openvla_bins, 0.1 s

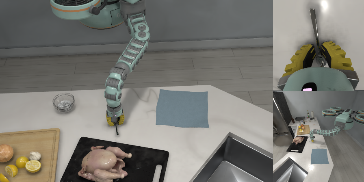R -102 153 1727, 3 75 66, -98 14 -11, 16. Camera 1279, -3 -74 -67

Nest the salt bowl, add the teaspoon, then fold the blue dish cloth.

128 128 128 128 128 128 0
